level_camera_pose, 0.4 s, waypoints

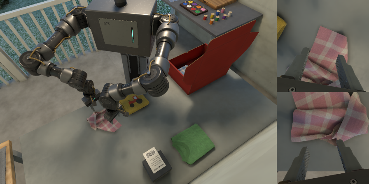R -314 904 529, 7 100 -6, -75 1 -66, 50. L -190 910 441, -8 100 3, -57 -2 -82, 50. Base. Camera 1777, -4 82 58, 100 5 0
R422726382507600494425501434050 L452727360492600503443498418050 B500500500

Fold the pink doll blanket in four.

R433732389506600492417500445050 L452734354493599507431500428050
